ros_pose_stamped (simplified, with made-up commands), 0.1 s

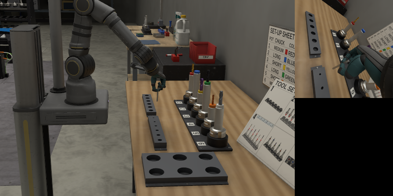R 405 10 151, 1 1 -100, 79 62 2, 0, tips 14 30 90, 16 45 92, 5 36 58. Base. Camera 211 -1543 616, 9 95 -30, 100 -9 2
pose: {position: {x: 0.4055, y: 0.0101, z: 0.1508}, orientation: {x: 0.437, y: 0.899, z: 0.007, w: 0.003}}
gripper: {position: 0.0000}
thumb: {thumb_x: 0.0144, thumb_y: 0.0299, thumb_z: 0.0904}
index: {index_x: 0.0157, index_y: 0.0446, index_z: 0.0922}
middle: {middle_x: 0.0054, middle_y: 0.0365, middle_z: 0.0576}
base: {forward: 0.0000, left: 0.0000, turn_left: 0.000}

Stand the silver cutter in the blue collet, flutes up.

pose: {position: {x: 0.4379, y: 0.0241, z: 0.1977}, orientation: {x: 0.472, y: 0.882, z: 0.016, w: 0.004}}
thumb: {thumb_x: 0.0143, thumb_y: 0.0328, thumb_z: 0.0896}
index: {index_x: 0.0158, index_y: 0.0422, index_z: 0.0910}
middle: {middle_x: 0.0054, middle_y: 0.0365, middle_z: 0.0575}
